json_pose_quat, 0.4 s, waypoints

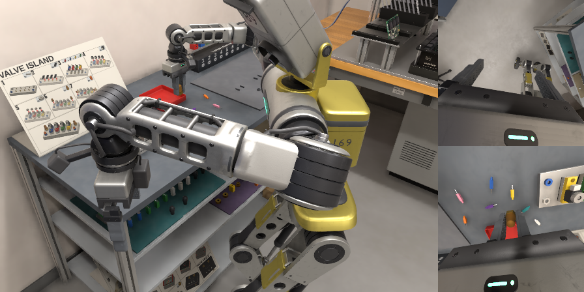R 374 -429 131, 0 0 -100, 62 78 0, 21. L 385 383 317, 0 0 -100, 0 -100 0, 110. Base. Camera 232 852 805, 0 -81 -59, -100 0 1
{"right": {"position": [0.374, -0.429, 0.131], "rotation": [0.002, 0.329, 0.944, 0.001], "gripper": 0.021}, "left": {"position": [0.385, 0.383, 0.317], "rotation": [0.000, -1.000, -0.001, 0.000], "gripper": 0.110}, "base": [0.000, 0.000, 0.000]}

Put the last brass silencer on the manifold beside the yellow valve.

{"right": {"position": [0.437, -0.381, 0.140], "rotation": [0.003, 0.018, 1.000, 0.000], "gripper": 0.015}}
